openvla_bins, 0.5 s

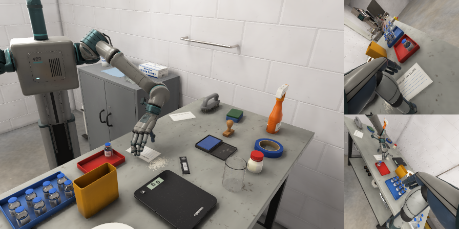R -620 -84 732, -2 90 44, 96 14 -23, 93, tips 15 -10 122, 21 103 119, 4 105 123, -13 105 119, -28 101 98. L -116 126 993, 7 92 39, 61 -34 71, 93, tips 15 9 122, 21 -103 119, 4 -104 122, -13 -105 120, -28 -101 99. Camera 591, 2 -89 -45

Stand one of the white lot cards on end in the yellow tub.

128 128 128 128 128 128 255 128 128 128 128 128 128 128 128 128 128 128 128 128 128 128 130 129 123 129 126 128 255 128 128 128 128 128 128 128 128 128 128 128 127 128 128 128
